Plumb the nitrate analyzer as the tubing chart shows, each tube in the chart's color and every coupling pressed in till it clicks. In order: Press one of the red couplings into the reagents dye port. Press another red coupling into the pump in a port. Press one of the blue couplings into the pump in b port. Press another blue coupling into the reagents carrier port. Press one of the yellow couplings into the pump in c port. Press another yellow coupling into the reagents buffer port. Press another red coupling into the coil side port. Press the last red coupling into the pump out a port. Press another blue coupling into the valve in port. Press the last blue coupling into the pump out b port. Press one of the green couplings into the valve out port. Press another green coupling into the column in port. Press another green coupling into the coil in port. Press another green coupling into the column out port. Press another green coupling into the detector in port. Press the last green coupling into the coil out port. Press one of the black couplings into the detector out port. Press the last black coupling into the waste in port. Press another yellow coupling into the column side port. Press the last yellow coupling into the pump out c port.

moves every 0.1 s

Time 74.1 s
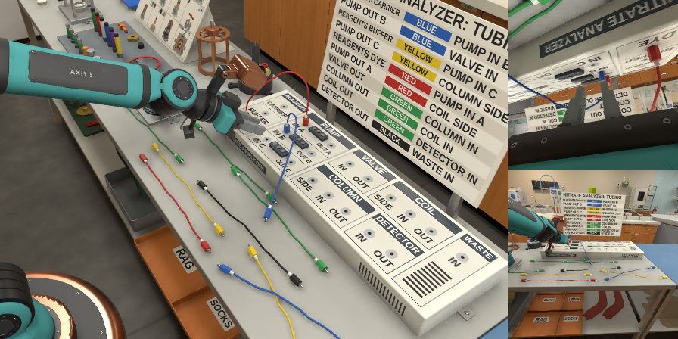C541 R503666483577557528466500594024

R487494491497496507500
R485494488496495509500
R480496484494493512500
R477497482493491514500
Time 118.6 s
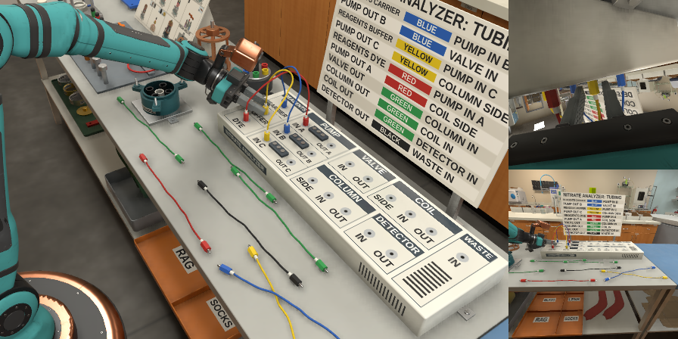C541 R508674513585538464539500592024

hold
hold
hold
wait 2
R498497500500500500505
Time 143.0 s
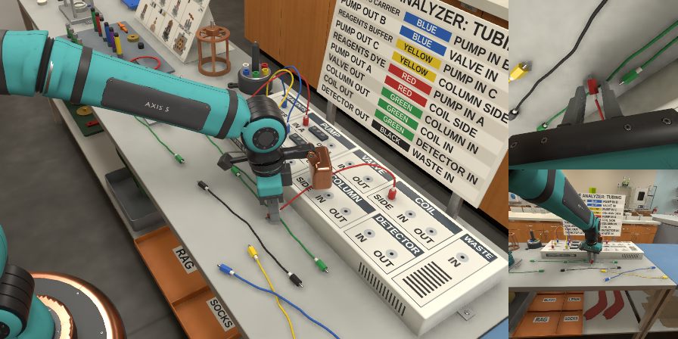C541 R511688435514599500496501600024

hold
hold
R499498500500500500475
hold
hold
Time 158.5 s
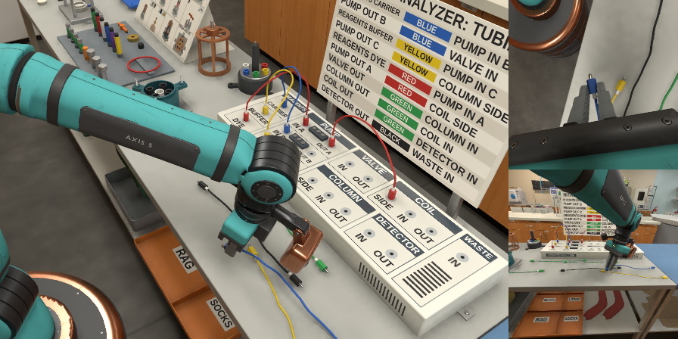C541 R491675402475596513546500589013

R514478513494488485500
R516480514494487486500
R517482515494487486500
R519484515495486486500
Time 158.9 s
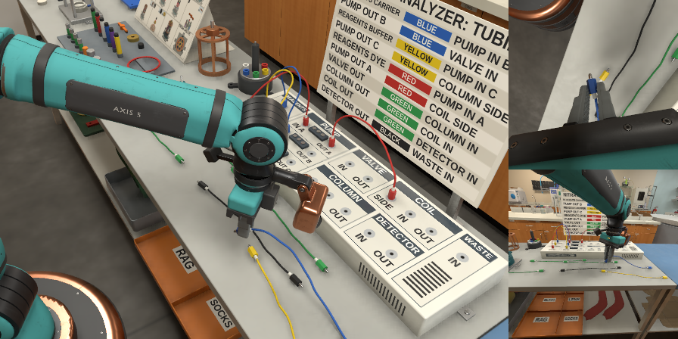C541 R497668407491600502531501595013

R520486517496485486500
R521488518497485486500
R521490519497486486500
R522492519498486486500
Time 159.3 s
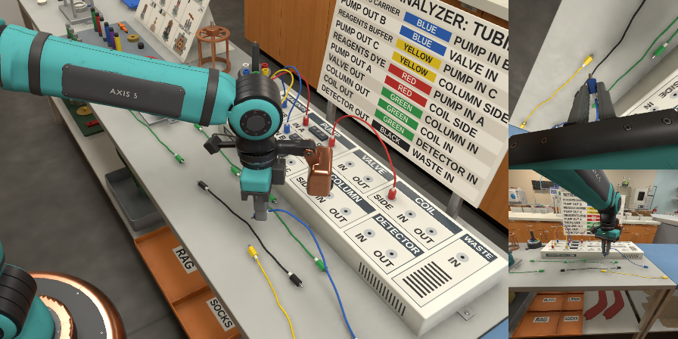C541 R505664413509600497513502599013

R523494521500486486500
R525495522501486485500
R525497523503486485500
R523498523504487484500
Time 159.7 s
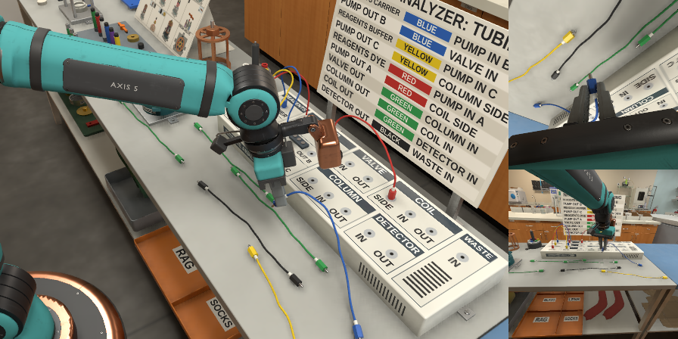C541 R514663421526596500496501600013

R521498524504487485500
R519498525504487485500
R518498526504486485500
R518498526505486484500
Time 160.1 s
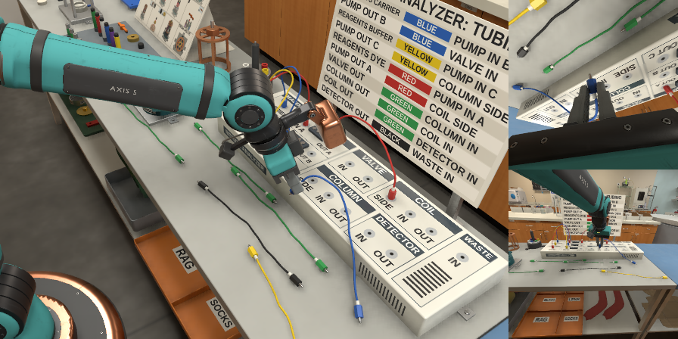C541 R522662430543590510479499598013

R519498527505487484500
R521499529505488484500
R523500531505488484500
R525500533506488484500
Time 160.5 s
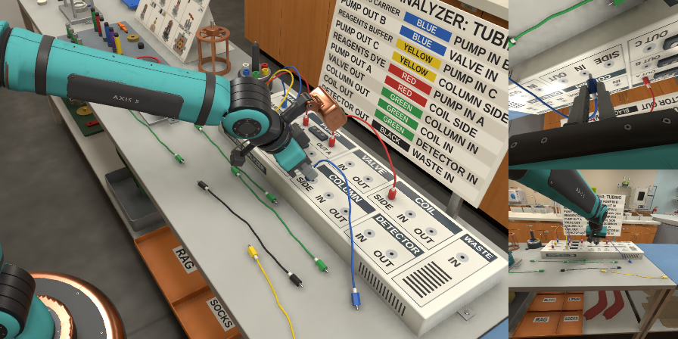C541 R530662440557579523463499593013

R527500534507490484500
R530500534507492484500
R533501533507494485500
R533502532507496486500
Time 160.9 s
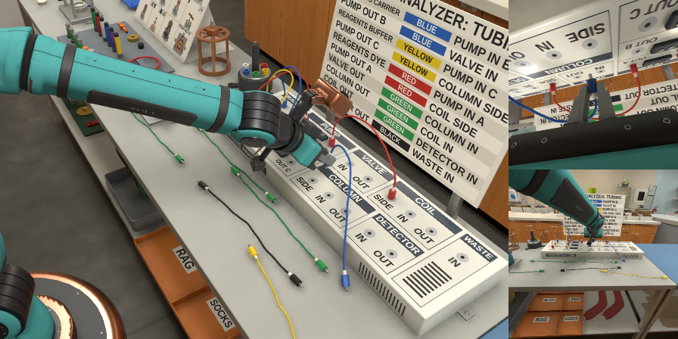C541 R541663452567565536453501588013

R532503530507498488500
R527505525506499491500
R522508520504499494500
R514509513
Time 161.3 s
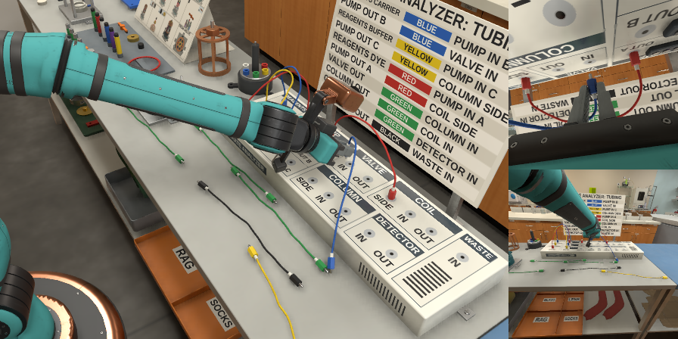C541 R552666462573554541451500587013

R508510507
R502506503
hold
hold
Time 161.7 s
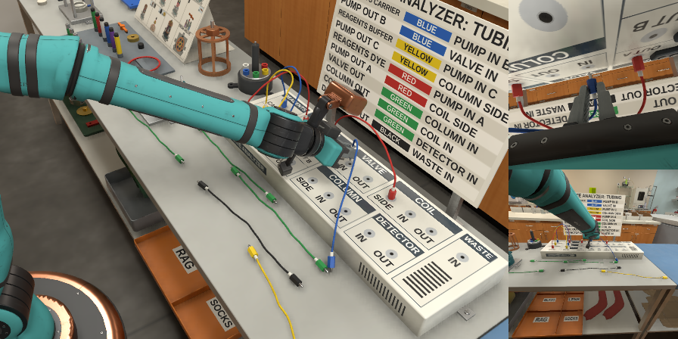C541 R554669464574553542450500587013

hold
R500500499
R500501499
R501504498
R500506498
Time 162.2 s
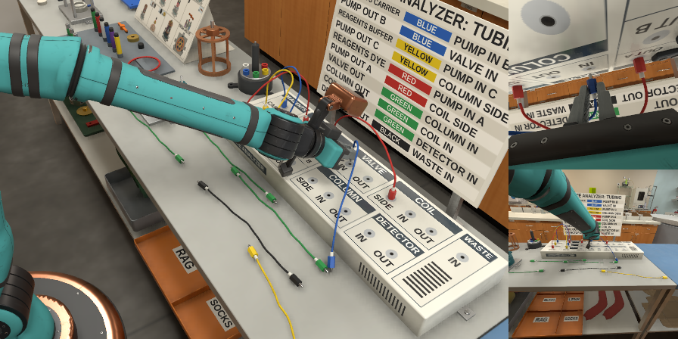C541 R555670463574553542450500587013

R499506499
R498505500
R498504500
R499505500
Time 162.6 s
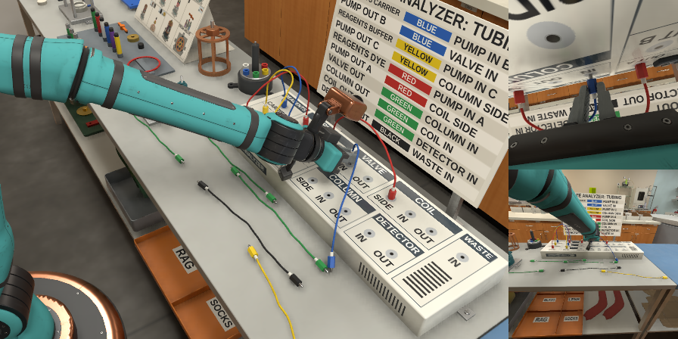C541 R554672463574552542450500587013

R500505499
R501506499
R501507500
R501508500
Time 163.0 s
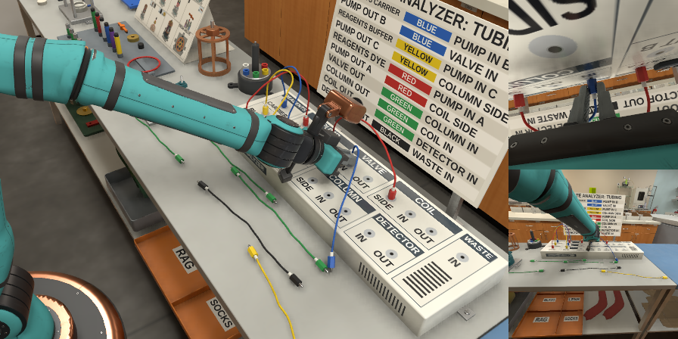C541 R554673463574552543450500587013

R500507500
R500507500
hold
hold
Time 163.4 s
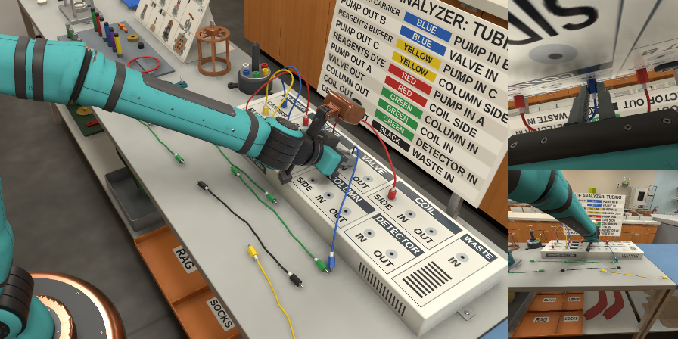C541 R554673463574551543450500587013

hold
R500506499
R500505499
R500503499
R500502499
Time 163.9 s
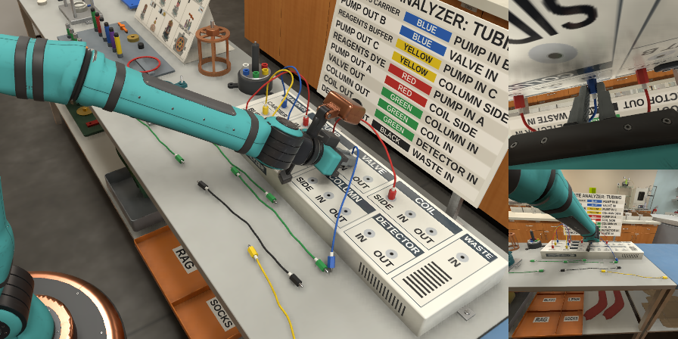C541 R554673463574552543450500587013

R500501499
hold
hold
R500500499
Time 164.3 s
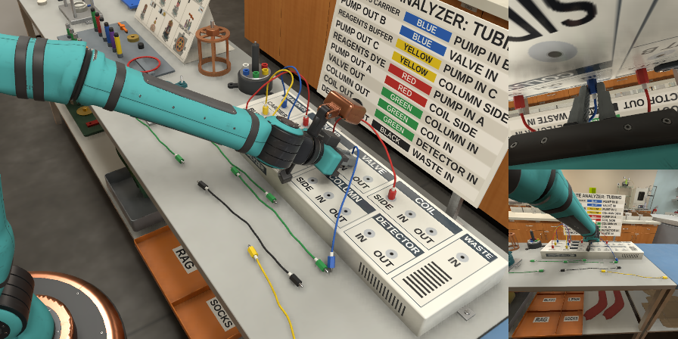C541 R554673463574552543450500587013

hold
hold
R500501499500500500514
R500501499500500500506
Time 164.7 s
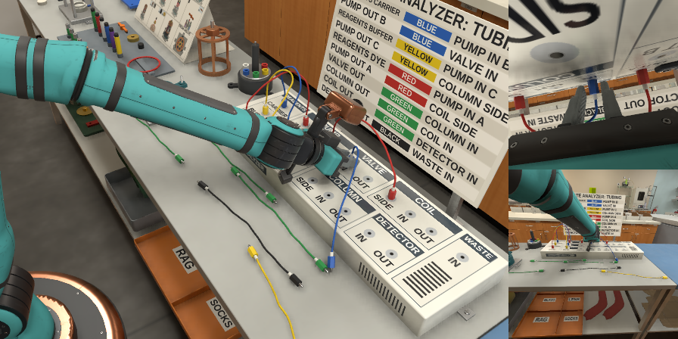C541 R555674463574552543450500587025

hold
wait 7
R499498501
hold
hold
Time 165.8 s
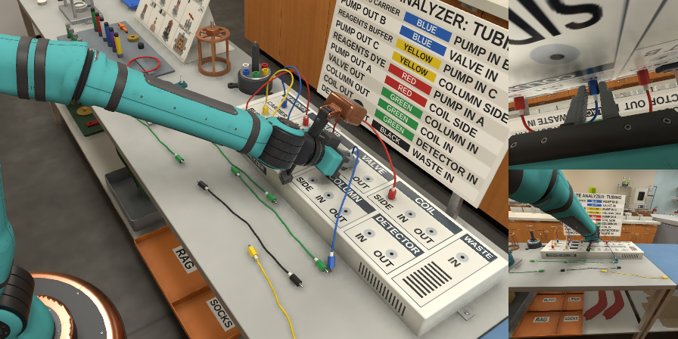C541 R555674463574553543450500587019

hold
R495495498
R490491495500500500506
R482485491
R475482487
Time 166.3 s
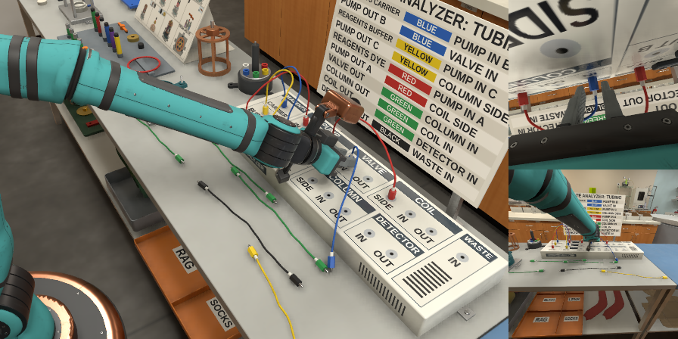C541 R552672462574552543450500587025

R467481482497498503500
R460480478495496507500
R459481475492494512500
R460484473491492515500
